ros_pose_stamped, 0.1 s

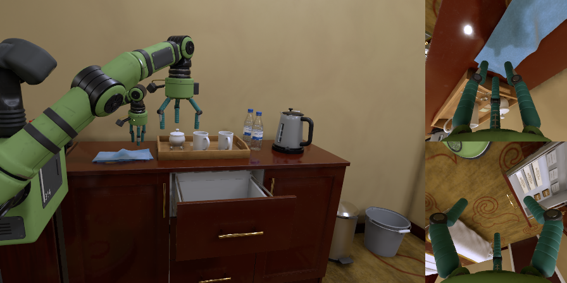R 469 59 482, 0 0 -100, 0 100 0, 102. L 328 507 317, -3 19 -98, -92 39 10, 35. Camera 384 -742 659, 23 94 -26, 97 -22 5
right_pose: {position: {x: 0.4686, y: 0.0593, z: 0.4817}, orientation: {x: 0.000, y: 1.000, z: 0.001, w: 0.000}}
right_gripper: {position: 0.1019}
left_pose: {position: {x: 0.3283, y: 0.5071, z: 0.3174}, orientation: {x: -0.547, y: 0.831, z: 0.089, w: 0.041}}
left_gripper: {position: 0.0351}

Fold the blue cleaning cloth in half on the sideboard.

right_pose: {position: {x: 0.4684, y: 0.0593, z: 0.4817}, orientation: {x: 0.000, y: 1.000, z: 0.000, w: 0.000}}
left_pose: {position: {x: 0.3336, y: 0.5080, z: 0.3153}, orientation: {x: -0.471, y: 0.871, z: 0.132, w: 0.038}}
